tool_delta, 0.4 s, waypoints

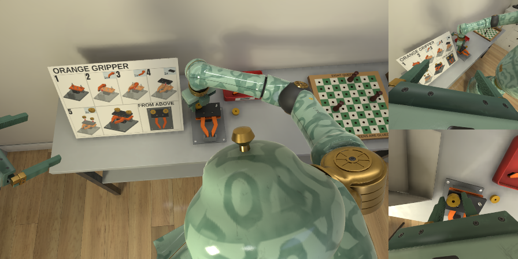R 11 907 468, 0 100 0, 85 0 53, 38. L -329 527 194, 55 57 60, 67 13 -73, 110. Base. Camera 993, -1 93 38, 100 1 0

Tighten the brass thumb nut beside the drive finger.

R500500499500500470480 L500500500 B500500500
